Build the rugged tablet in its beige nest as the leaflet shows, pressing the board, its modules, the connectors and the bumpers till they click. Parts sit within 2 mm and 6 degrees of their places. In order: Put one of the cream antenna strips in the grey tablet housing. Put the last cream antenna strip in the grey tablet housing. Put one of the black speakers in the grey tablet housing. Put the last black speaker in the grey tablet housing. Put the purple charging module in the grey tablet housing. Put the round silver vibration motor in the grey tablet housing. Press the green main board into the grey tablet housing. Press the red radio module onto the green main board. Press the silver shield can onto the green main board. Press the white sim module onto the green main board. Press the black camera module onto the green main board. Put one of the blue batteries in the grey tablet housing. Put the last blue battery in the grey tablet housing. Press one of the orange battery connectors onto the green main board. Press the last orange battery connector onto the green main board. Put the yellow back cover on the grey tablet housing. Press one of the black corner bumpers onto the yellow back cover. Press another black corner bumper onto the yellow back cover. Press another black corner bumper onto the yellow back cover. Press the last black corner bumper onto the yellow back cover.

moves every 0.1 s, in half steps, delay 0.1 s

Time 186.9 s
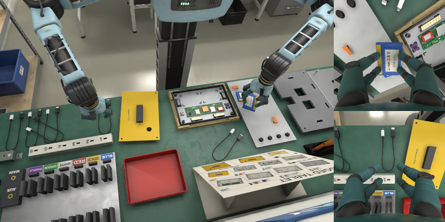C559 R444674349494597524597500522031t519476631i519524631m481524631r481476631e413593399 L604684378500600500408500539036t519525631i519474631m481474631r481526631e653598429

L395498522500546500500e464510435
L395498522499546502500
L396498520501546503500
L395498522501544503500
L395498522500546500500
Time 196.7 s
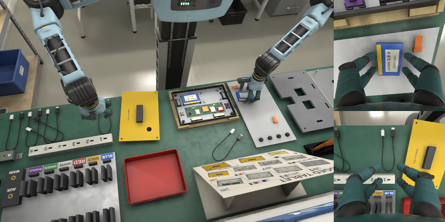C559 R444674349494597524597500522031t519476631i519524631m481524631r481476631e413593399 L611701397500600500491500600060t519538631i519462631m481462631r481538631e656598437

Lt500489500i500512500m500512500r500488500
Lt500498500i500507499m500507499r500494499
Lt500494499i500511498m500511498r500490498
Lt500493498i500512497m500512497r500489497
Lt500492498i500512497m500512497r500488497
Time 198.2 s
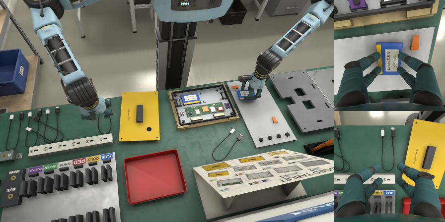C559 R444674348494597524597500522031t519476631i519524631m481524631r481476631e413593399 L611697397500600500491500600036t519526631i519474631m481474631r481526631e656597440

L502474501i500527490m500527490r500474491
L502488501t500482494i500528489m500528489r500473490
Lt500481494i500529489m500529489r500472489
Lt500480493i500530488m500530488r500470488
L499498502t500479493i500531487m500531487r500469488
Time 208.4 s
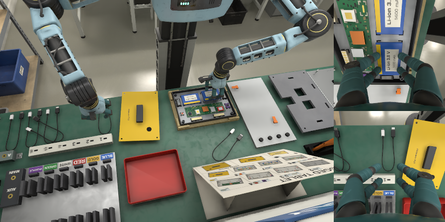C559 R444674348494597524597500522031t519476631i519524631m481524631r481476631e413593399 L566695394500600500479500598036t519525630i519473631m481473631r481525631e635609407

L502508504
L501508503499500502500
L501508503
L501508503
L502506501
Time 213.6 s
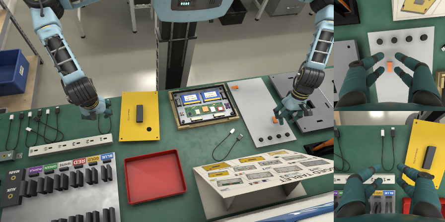C559 R444674348494597524597500522031t519476631i519524631m481524631r481476631e413593399 L641691357502597475401499488021t519519631i519481631m481481631r481519631e655598436

hold
hold
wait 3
L497498501
hold
hold
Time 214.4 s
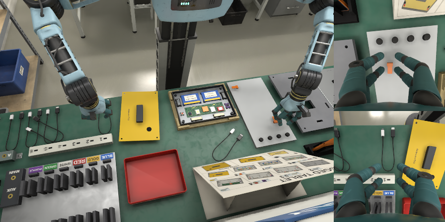C559 R444674349494597524597500522031t519476631i519524631m481524631r481476631e413593399 L641693357503597474401500488021t518519631i519481631m481481631r481519631e655599435

hold
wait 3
L499516502500498500500
L499530502
L499538502
L499534502
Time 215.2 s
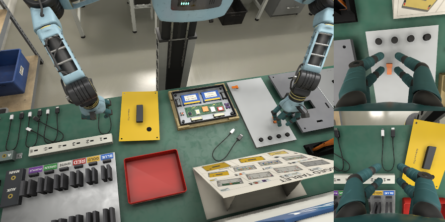C559 R444674349494597524597500522031t519476631i519524631m481524631r481476631e413593399 L641695357503597474401500488021t518519631i519481631m481481631r481519631e654600434

L499524502
L501516503
hold
hold
L499500502
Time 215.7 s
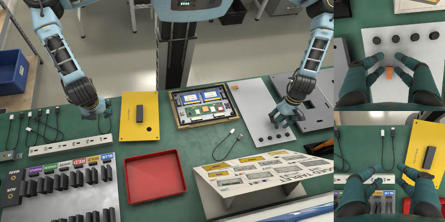C559 R444674349494597524597500522031t519476631i519524631m481524631r481476631e413593399 L641700357503597475401500488021t519519631i519481631m481481631r481519631e653603432

Lt500495500i500505500m500505500r500495500
hold
Lt500495500i500505500m500505500r500495500
Lt500495500i500505500m500505500r500495500
Lt500495500i500505500m500501500r500499500
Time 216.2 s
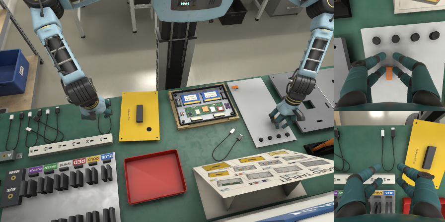C559 R444674349494597524597500522031t519476631i519524631m481524631r481476631e413593399 L640701357503597474401500488011t518514631i519486631m481485631r481515631e653603432

Lt500495500i500505500r500501500
Lt500495500i500505500m500500499
Lt500495500i500505500
Lt500496500i500505500r500499500
Lt500496498i500508497m500510497r500490497
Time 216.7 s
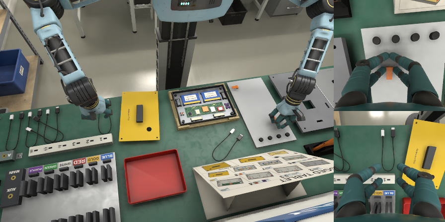C559 R444674349494597524597500522031t519476631i519524631m481524631r481476631e413593399 L640701357503597474401500488000t518506631i519492631m481485631r481516631e653603432

Li500507496
Lt500495497i500508496m500510497r500490497
Li500508496r500492497
Lt500494498i500509496m500507498r500494498
Lt500493497i500510495m500508497r500493497
Li500512494m500509496r500492496
Lt500492497i500513494m500510496r500490496
L501498503t500491496i500514493m500512495r500489495
L501490503t500490495i500515492m500513494r500488494
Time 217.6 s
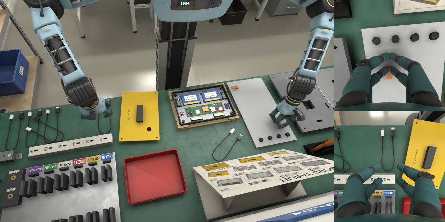C559 R444674349494597524597500522031t519476631i519524631m481524631r481476631e413593399 L640700357503597475401500488000t518505631i519494631m481491630r481509630e653603432

L501478503i500516491m500514493r500486493
L500462500t500489495i500518491m500515493r500485493
L499456502t500488494i500519490m500516492r500484492
L499456502i500520489m500518491r500483491e507480509
L499466502t500487493i500521488m500519490r500482490e505480503
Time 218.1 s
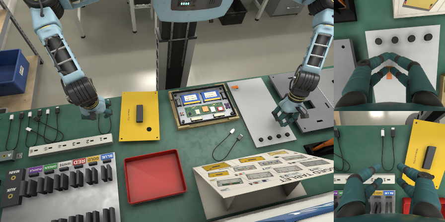C559 R444674349494597524597500522031t519476631i519524631m481524631r481476631e413593399 L640694357503597474401500488000t518505630i519494631m481491630r481509630e654601434

Lt500486492i500522487m500520489r500481489e502490501
Lt500485492i500523486m500521488r500479489
Li500524485m500522487r500478488
L501498503t500484491i500525484m500523486r500477487
Li500526483m500524485r500476486
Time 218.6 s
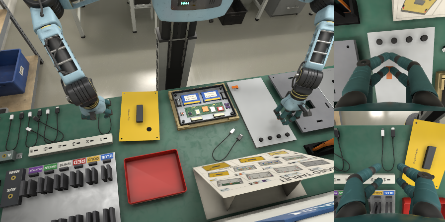C559 R444674349494597524597500522031t519476631i519524631m481524631r481476631e413593398 L641691357503597474401500488000t518504630i519494630m481491630r481509630e655598435

L499496502t500483490i500527482m500525485r500475485
L499482502t500482489i500528481m500526483r500474484
L492468502t500481489i500529480m500527483r500473483
L468460507500498500500t500481488i500530479m500528481r500472482
L440462511t500480488i500531478m500529481r500471481
L407474517500498500500t500480487i500532477m500530480r500470480
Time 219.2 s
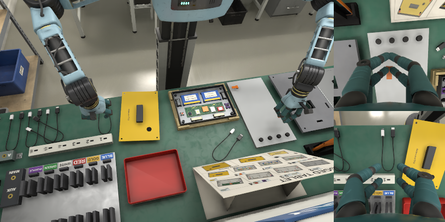C559 R444674349494597524597500522031t519476631i519524631m481524631r481476631e413593399 L638686358503597474401500487000t518504630i519495630m481492630r481509630e656597437

L381486521500498500500t500479487i500532476m500531479r500469479
L366494523500496500500t500478486i500533475m500532478r500468478
L359498524i500534474m500533477r500468477e480514447
L359500524500496500500t500477485i500535473m500534476r500467476
L358500526i500536472m500534475r500466475
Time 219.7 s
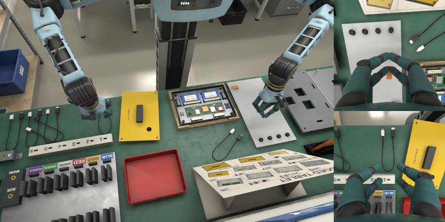C559 R444674349494597524597500522031t519476631i519524631m481524631r481476631e413593398 L612684361504597474401500485000t518504630i519495630m481492630r481509630e654599432

L358500526501496503500t500476484i500536471m500535474r500465474
L358498526t500475483i500537469m500536472r500464473
L358498526t500475482i500538468m500537471r500464471
L358500526500498500500t500474482i500539467m500537470r500463471
L358498526500496500500t500474482i500539466m500538469r500462470e414536417
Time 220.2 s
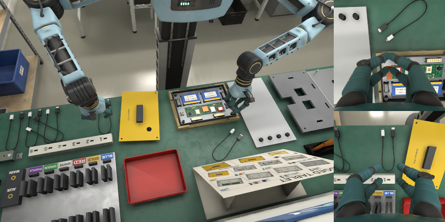C559 R444674349494597524597500522031t519476631i519524631m481524631r481476631e413593399 L582684366504597475402500482000t518504629i519495630m481492630r481509630e645605416

L358498526t500473481i500540465m500539468r500461469e402536422
L360498525500496500500i500540464m500539467r500461468e397534430
L365504525e393536442
L390524521499498502500t500473480
L421546516499498502500
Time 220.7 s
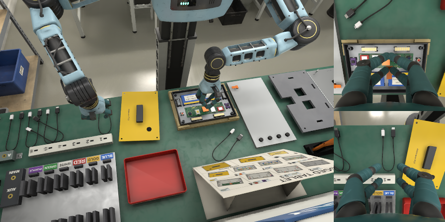C559 R444674348494597524597500522031t519476631i519524631m481524631r481476631e413593399 L552684371506597475402501480000t518504629i519495630m481492630r481509630e624613400

L454556510
L480552507
L496534502
L502518504
hold
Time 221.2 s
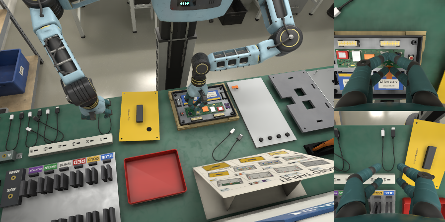C559 R444674348494597524597500522031t519476631i519524631m481524631r481476631e413593399 L544694372506597475402500479000t518503629i519495630m481492630r481509630e613619398

hold
hold
hold
hold
hold
L503498502
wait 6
L502504501502500501500
L503508499502498501500
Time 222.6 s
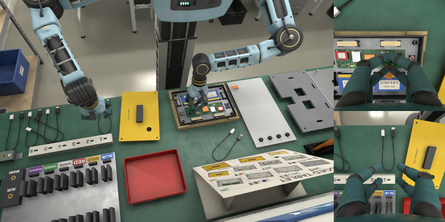C559 R444674348494597524597500522031t519476631i519524631m481524631r481476631e413593399 L544694372505597475402500479000t518503629i519495630m481492630r481509630e614620398

L503508499502498501500
L502508501
L501506503
L501508503
L501508503
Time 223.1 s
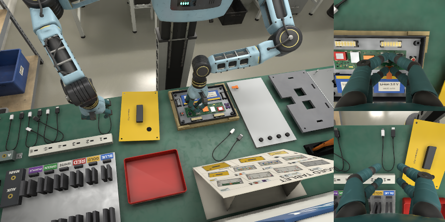C559 R444674348494597524597500522031t519476631i519524631m481524631r481476631e413593399 L544696372505597476402500478000t518503629i519495630m481492630r481509630e614620399

L501508503
L502508501
L503508502
hold
L502506501
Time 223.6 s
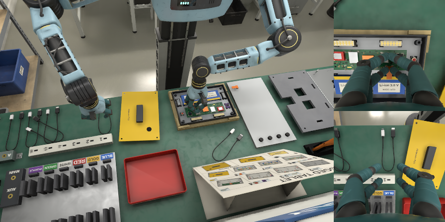C559 R444674349494597524597500522031t519476631i519524631m481524631r481476631e413593398 L544697372505597476402500478000t518503629i519495630m481492630r481509630e613621399

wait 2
L502502501
L502500501t500474481i500540465m500539468
Lt500482488i500531477m500530479r500470479
Lt500500498i500508494m500509495r500491495
Lt500513502i500489500m500492501r500508501
Lt500514502i500487501m500489501r500511501
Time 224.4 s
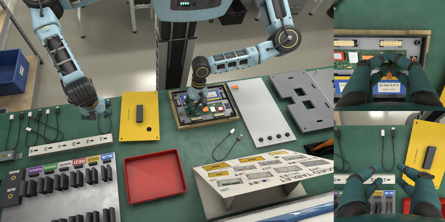C559 R444674349494597524597500522031t519476631i519524631m481524631r481476631e413593398 L544697372505597476402500478000t518505629i519495630m481492630r481509630e613621399

Lt500511502m500487502r500513502
Li500493501r500508501
Lm500497501r500502501
Lm500501500
Lr500499500
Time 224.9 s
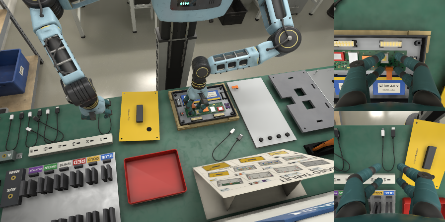C559 R444674348494597524597500522031t519476631i519524631m481524631r481476631e413593399 L544697372505597476402500478020t518519631i519482631m481480631r481520631e613621399

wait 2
L501484503
L503466502
L511444502500496500500
L523430500500490500500
L557438498500472500500
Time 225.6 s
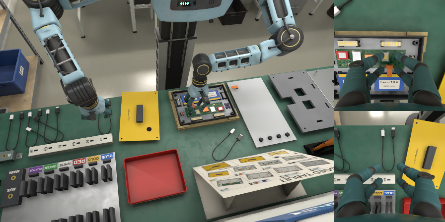C559 R444674348494597524597500522031t519476631i519524631m481524631r481476631e413593399 L544694372505597476402500478021t518519631i519482631m481481631r481519631e615619398

L593454499500454500500i500499500
L619476502501440498500
L629488506501434498500
L629498513501430498500
L623500523501430498500
